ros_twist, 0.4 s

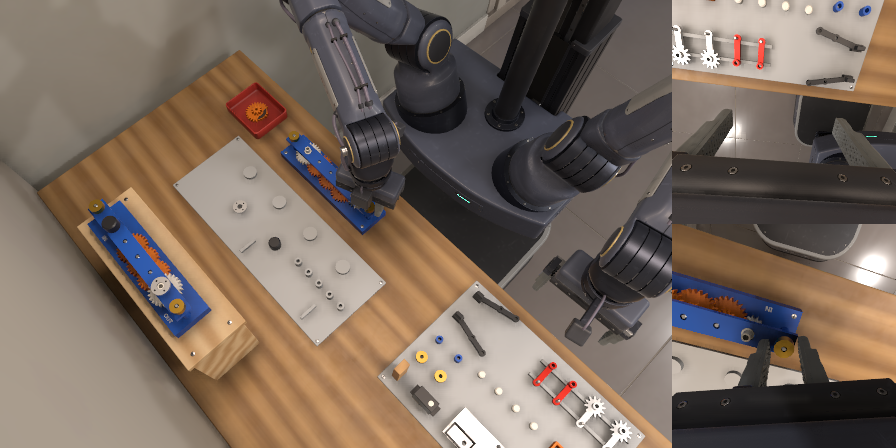R 394 -22 69, 0 -1 -100, -32 95 -1, 30. L 342 355 170, 0 0 -100, 0 -100 0, 110. Base. Camera 723 279 990, -26 -32 -91, -71 70 -4

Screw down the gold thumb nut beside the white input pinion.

right_twist: {linear: {x: -0.001, y: 0.000, z: -0.001}, angular: {x: 0.00, y: 0.00, z: -0.04}}
right_gripper: {position: 0.017}
left_twist: {linear: {x: 0.000, y: 0.000, z: 0.000}, angular: {x: 0.00, y: 0.00, z: 0.00}}
left_gripper: {position: 0.110}
cmd_vel: {linear: {x: 0.000, y: 0.000}, angular: {z: 0.000}}
